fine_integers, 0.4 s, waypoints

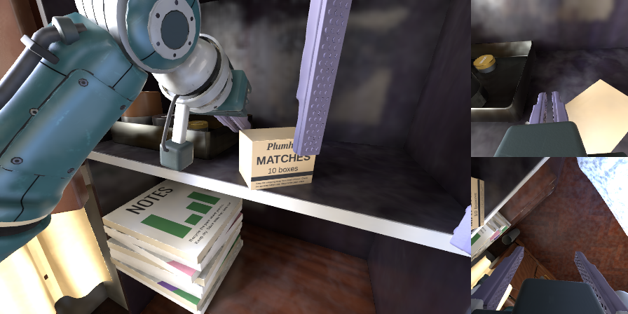R 295 19 110, -1 4 -100, -72 -69 -2, 80. L 493 177 76, 87 8 -50, 9 -100 0, 8. Camera 184 40 148, 84 40 -36, 43 -90 0
29543,1949,11028,-28582,12178,446,8000,49324,17708,7614,-26740,-1196,-15539,826

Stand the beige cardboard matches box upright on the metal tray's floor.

29510,1933,11014,-28581,12179,438,8000,47796,16231,9504,-26821,-1096,-15520,4826
